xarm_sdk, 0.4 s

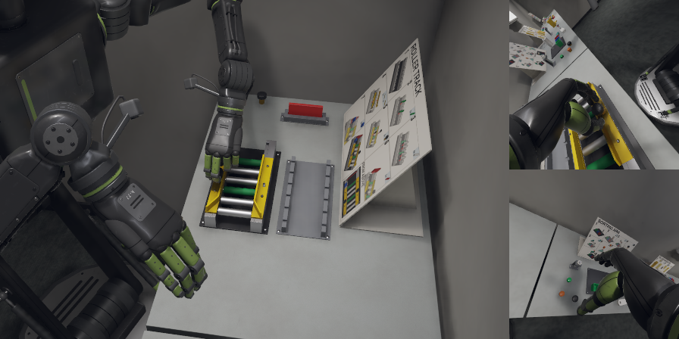R 487 -229 373, 0 0 -100, 100 0 0, 96, tips 15 -12 123, 21 106 124, 4 106 125, -13 107 122, -28 104 102. L 302 215 82, -1 0 -100, -24 97 0, 36, tips 15 -21 124, 24 -72 125, 6 -72 125, -10 -40 66, -21 -39 60. Base. Camera 807 -580 991, -33 64 -70, 88 47 1
right.set_servo_cartesian([486.7, -228.6, 373.4, -179.9, 0.0, 90.0])
right.set_gripper_position(850)
right.move_thumb(15.0, -11.9, 123.1)
right.move_index(21.1, 105.6, 124.2)
right.move_middle(3.9, 106.2, 125.3)
right.move_ring(-12.5, 106.7, 121.6)
right.move_little(-28.2, 104.4, 102.2)
left.set_servo_cartesian([301.8, 215.2, 82.2, 179.9, -0.7, -165.9])
left.set_gripper_position(317)
left.move_thumb(15.1, -21.5, 124.3)
left.move_index(23.8, -72.1, 125.0)
left.move_middle(6.2, -72.5, 125.3)
left.move_ring(-9.8, -40.3, 65.9)
left.move_little(-21.1, -39.4, 59.5)
base.move(0.0, 0.0, 0.0)

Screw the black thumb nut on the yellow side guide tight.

right.set_servo_cartesian([487.1, -228.7, 373.2, -179.9, 0.0, 90.0])
left.set_servo_cartesian([300.3, 214.1, 82.1, 179.9, -0.4, -140.6])
left.set_gripper_position(315)
left.move_thumb(14.9, -21.7, 124.4)
left.move_index(23.7, -71.7, 124.9)
left.move_middle(5.7, -72.4, 125.4)
left.move_ring(-9.8, -40.3, 65.6)
left.move_little(-20.8, -39.4, 59.7)
base.move(0.0, -0.1, 0.0)
